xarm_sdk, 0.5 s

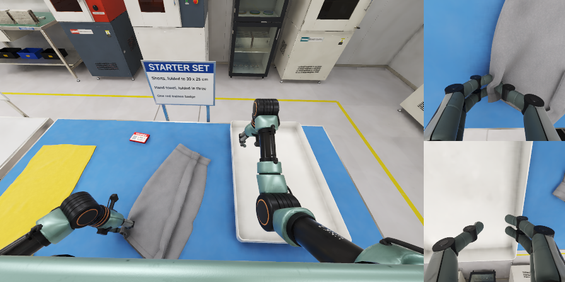R 583 -168 131, 15 0 -99, 0 100 0, 37, tips 0 -28 146, 12 26 147, -12 26 147. L 243 335 35, 0 -8 -100, 3 -100 8, 2, tips 0 9 143, 12 -11 145, -12 -11 145. Base. Head 1 51. Camera 128 3 714, 62 1 -78, 2 -100 0
right.set_servo_cartesian([582.7, -167.8, 131.0, 179.8, 8.4, 179.8])
right.set_gripper_position(246)
right.move_thumb(0.0, -27.5, 145.6)
right.move_index(11.5, 26.0, 146.6)
right.move_middle(-11.5, 26.2, 146.7)
left.set_servo_cartesian([243.0, 335.3, 34.8, 175.7, 0.3, 1.9])
left.set_gripper_position(16)
left.move_thumb(0.0, 8.5, 143.1)
left.move_index(11.5, -10.7, 144.9)
left.move_middle(-11.5, -11.1, 145.1)
base.move(0.0, 0.0, 0.0)
head.move(1.1, 51.4)

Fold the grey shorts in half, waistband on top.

right.set_servo_cartesian([582.7, -167.7, 131.0, 179.7, 8.4, 179.8])
right.set_gripper_position(247)
right.move_thumb(0.0, -27.4, 145.7)
right.move_index(11.5, 26.1, 146.5)
right.move_middle(-11.5, 26.3, 146.6)
left.set_servo_cartesian([256.7, 333.5, 35.1, 176.0, 0.5, -0.2])
left.set_gripper_position(0)
left.move_thumb(0.0, -7.5, 134.8)
left.move_index(11.5, 1.8, 139.6)
left.move_middle(-11.5, 1.9, 139.9)
base.move(-1.7, -6.1, 1.9)
